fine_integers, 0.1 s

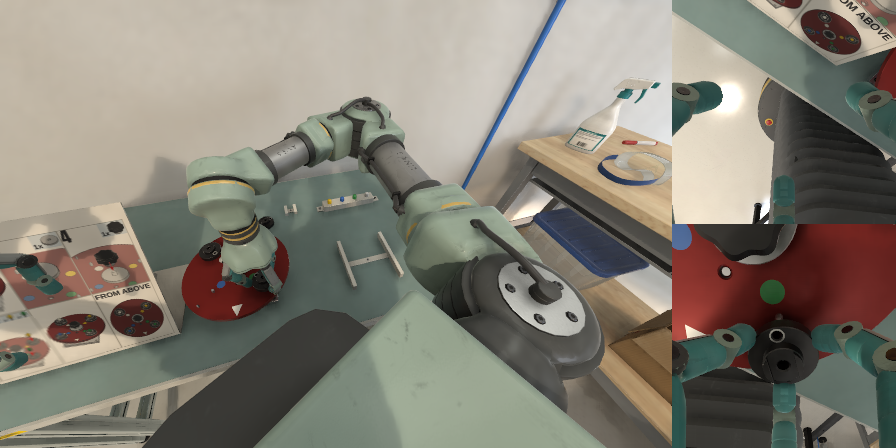R 368 -94 106, 0 0 -100, -39 -92 0, 44, tips 0 -30 146, 25 15 146, -26 15 146. L 432 199 240, 0 0 -100, 64 -77 0, 94, tips 0 55 147, 48 -27 147, -48 -27 146. Base. Camera 86 -52 535, 51 -45 -73, -66 -75 0
36813,-9396,10645,-30781,6217,32,4414,0,-3033,14599,2535,1524,14624,-2607,1542,14611,43152,19895,23956,-29546,-10674,-5,9387,0,5507,14682,4767,-2710,14695,-4756,-2745,14634,0,0,0

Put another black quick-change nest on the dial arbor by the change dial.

36861,-9438,9560,-30784,6221,35,2923,0,-1567,14058,613,482,13777,-707,427,13795,43151,19906,23950,-29551,-10673,-1,9424,0,5499,14685,4791,-2733,14695,-4826,-2713,14632,0,7,2
